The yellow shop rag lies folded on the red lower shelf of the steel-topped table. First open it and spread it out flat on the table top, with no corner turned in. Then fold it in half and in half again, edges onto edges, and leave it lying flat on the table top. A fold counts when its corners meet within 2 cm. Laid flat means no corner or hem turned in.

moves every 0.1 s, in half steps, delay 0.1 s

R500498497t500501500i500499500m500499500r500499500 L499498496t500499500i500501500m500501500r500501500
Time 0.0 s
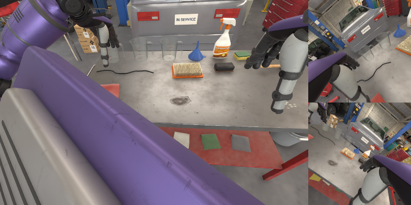C548 R579579338500600500509500600168t526482716i537682718m507683719r478684713l451681680e655573239 L430603439500600500491500400168t526519716i537318718m507317719r478316713l451319680e329581352

R499500498t500509501i500491501m500491500r500491500l500494504 L504498482t500491501i500509501m500509500r500509500l500506504
R499502498500498500500t500512501i500486501m500488500r500488500l500491505 L509500458500502500500t500488501i500514501m500512500r500512500l500509505
R499504498t500515501i500486500m500488500r500488500l500493504 L516500431500506500500t500485501i500514500m500512500r500512500l500507504
R499504498500496500500t500513500i500489500m500488500r500488500 L520500409500508500500t500487500i500512500m500512500r500512500l500504502
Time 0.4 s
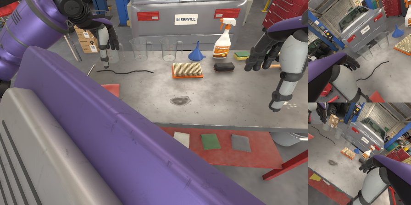C548 R579580338500600500508500600153t526492717i537670720m507673719r478674713l451674684e655574239 L432603433500600501490501400153t527508717i537330720m507327719r478326713l451326684e328582352

R498506501500496500500t500513500i500488500m500488500r500488500l501492504 L523498396498508501500t500487500i500512500m500512500r500512500l501508504e496508501
R498508501501496502500t500513500i500487500m500488500r500488500l501490504 L525500389497508502500t500487500i500513500m500512500r500512500
R498508501501496502500t500513500i500488500m500488500r500488500l500490504 L528498390494508502500t500487500i500512500m500512500r500512500e498480494
R498508501502496499500t500512500i500488500m500488500r500488500l500494503 L525500389491508502500t500488500i500512500m500512500r500512500l500506503e497466490
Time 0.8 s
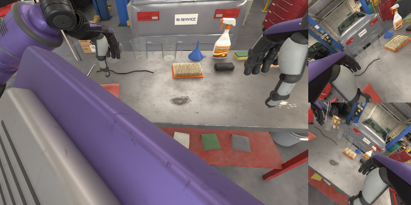C548 R579582339500600499505501600125t526507718i537656719m507660719r478660713l452665688e655575239 L436604414501600504486504401125t527493718i537344719m507340719r478339713l452334687e323583351

R496506501502496499500t500510500i500488500m500488500r500488500l500490502 L524496391491510502500t500490500i500512500m500512500r500512500l500506502e501470492
R496506501501494502500t500510500i500488500m500488500r500488500l500484502 L525498389492510503500t500490500i500512500m500512500r500512500l500508503e501460487
R498508501501494502500t500510500i500488500m500488500r500488500l500488501 L528502390494510502500t500491500i500512500m500512500r500512500l500512501e506468491
R501510502t500509500i500488500m500488500r500488500 L533506389493512500500t500491500i500505500m500512500r500512500l499510500e514492502
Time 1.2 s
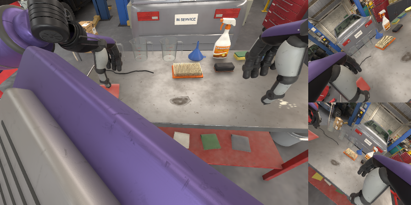C548 R578584340500600500501500600092t526522718i537639719m507643719r478643713l452647693e656576238 L442605387500600503480503402092t527478718i537361719m507357719r478357713l453345692e320573347

R498508501501496502500t500509500i500488500m500488500r500488500l500494499 L535514392493518500500t500491500i500505500m500505500r500505500l500509499e519506509
R497508502500494500500t500509500i500488500m500488500r500488500l500491499 L537522396494522502500t499498500i500503500m500505500r500505500l500510500
R498510501t500509500i500490500m500488500r500488500l500490499 L542532399494526502500t500498500m500503500l500510500
R498508501501496502500t500509500i500495500m500495500r500495500l500490500 L547540406494530502500t500502500i501500500m499500500l500506500
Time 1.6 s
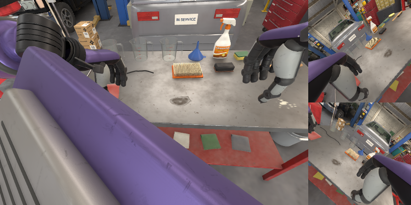C548 R578586341500600499497501600065t526534718i537624719m507627719r478627713l452638691e656578238 L450609365500600503467503406076t526470718i536368719m507366719r478366713l452359691e322570347

R497508500503494500500t500509500i500497500m500495500r500495500l500487500 L549548412493534500500t500495500i500503500m500501500l500503500
R498508501502494499500t500501500i500497500m500499500r500497500 L553554414493536500500t500497500i500501500m500501500
R497510502500496500500t500507498i500493499m500495499 L554556418493538500500t500496500i500503500e522554523
R497508502501496502500t500501500i500499500m500499500l500499500 L555558420494538499500t500491499i500504500m500504500
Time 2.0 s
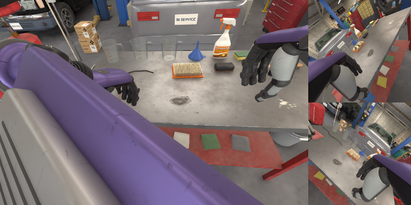C548 R578589342501600500493500600052t526541718i537618719m507621719r478621713l452624691e657580238 L461620346499600502445501417072t527467718i537370719m507368719r478367713l452364691e329575351

R498508501501494502500t500509499i500497499m500498499 L554558421496538498500t500501500i500499500m500501500
R498508501t500500501i500504500m500500501 L552564419496536498500t500502500
R498508504500496500500t500502500i500501500m500499500 L548572427496534498500m500498500
R497508502500494500500t500497501i500503501 L543582436496530495500
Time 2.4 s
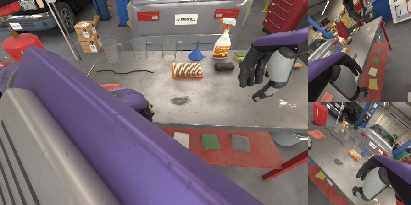C548 R577591343500600500490500599045t527547717i537617719m507619719r478620713l452624691e657581237 L472634330498600502424500435070t526466717i537369719m507370719r478367713l452364691e338583355

R498508501 L535592450496524495500
R498508501501496502500 L526600461496518495500e497590512
R498506501501496502500 L517604473498510497500e488592511
R498504501500496500500 L508606484498504497500e485598506
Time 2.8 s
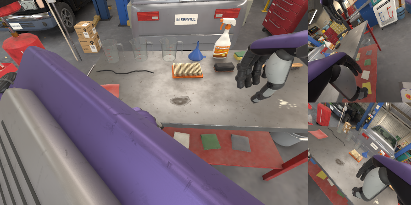C548 R577593344500600500486500599048t526545718i537619720m507619719r478620713l452624691e658582237 L479652321499600501415500448072t526467718i537369719m507369719r478367713l452364691e345596358

R498504501 L503610490498502497500e477600502
R497504500500496500500 L499612496e472598499
R497506500 L499612496e474596495
R498506501501498502500 L500610497e474594492
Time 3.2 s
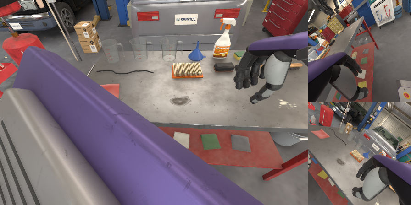C548 R577595344500600499483501598048t526545718i537619720m507619719r478620713l452624691e658583237 L480679319499600500413500450072t526467718i537369719m507369719r478368713l452364691e345613360

R498504501503496500500 L499610498e473590487
R499504498502496499500 L499612498e472590486
R498504501500498500500 L499612498e473586483
R498506501500498500500 L499612498e473584480
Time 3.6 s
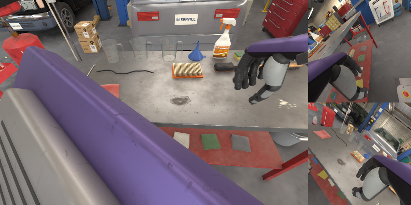C548 R577596345500600500480500598048t526545718i537619720m507619719r478620713l452624691e658584237 L480703319499600500413500450072t526467718i537369719m507369719r478368713l452364691e343630358

R498506501500496500500 L500610500e472582476
R499506498500496500500 L498612501e474580475
R498506501500496500500 L499612506500496497500e475578473
R497508502501494502500 L499612513500492497500e477576469
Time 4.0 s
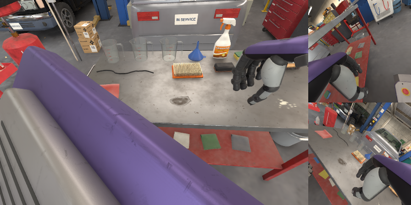C548 R576598346500600500478500598048t526545718i537619720m507619719r478620713l452624691e658585237 L480724320499600500413499450072t526467718i537369719m507369719r478368713l452364691e341647354

R497510502501494502500 L502606526500488497500e482572469
R498514504500492500500 L504602539502482499500e487568469
R498520507500492500500 L504596549502478499500e492566469
R498522507500490500500 L505586558502474496500e496560471
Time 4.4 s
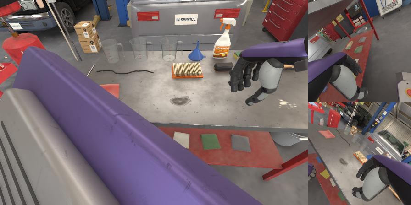C548 R576601348500600500472500596048t526545718i537619720m507619719r478620713l452624691e659586237 L481751326499600499419498441072t526467718i537369719m507369719r478368713l452364691e339662349

R495516504501490502500 L505568551503476498500e496562468
R497512502501494502500 L502550540503482498500e496558468
R498506501 L503528525505488496500
L501512512
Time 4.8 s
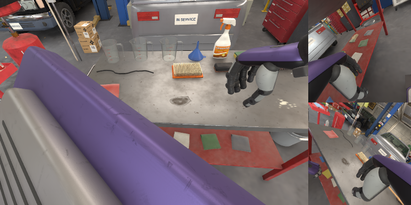C548 R575605349500600500466500594048t526545718i537619720m507619719r478620713l452624691e659588236 L482764336499600498429498430072t526467718i537369719m507369719r478368713l452364691e340673343

hold
hold
hold
R500498497500498500500
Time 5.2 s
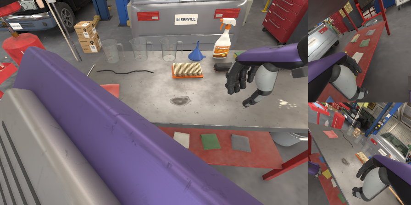C548 R575605349500600500467500594048t526545718i537619720m507619719r478620713l452624691e659588236 L482765337501600500430500429072t526467718i537369719m507369719r478368713l452364691e339676341

hold
Le495524484
Le488546467
Le488554459
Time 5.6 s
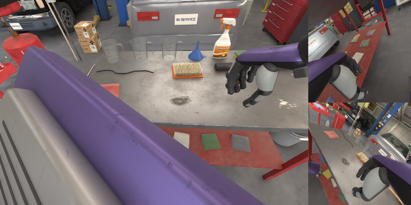C548 R575605349500600500466500594048t526545718i537619720m507619719r478620713l452624691e659589236 L482765337500600500430500429072t526467718i537369719m507369719r478368713l452364691e339678340

Le489554458
Le491554457
Le491554454
Le494554452
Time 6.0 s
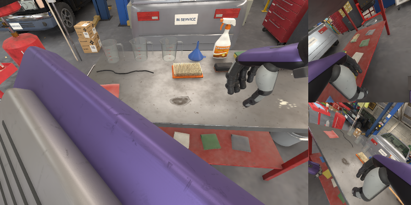C548 R575605349500600500466500594048t526545718i537619720m507619719r478620713l452624691e659589236 L482765337500600499430499429072t526467718i537369719m507369719r478368713l452364691e337689332

Le497552452
Le499550451
Le502548449
Le505546449
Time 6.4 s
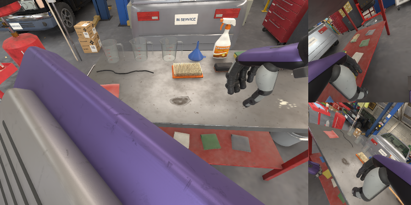C548 R575605349500600500466500594048t526545718i537619720m507619719r478620713l452624691e659589236 L482765337500600499430499429072t526467718i537369719m507369719r478368713l452364691e336700322

Le508546450
Le509544448
Le511542447
R498496497 Le515540447
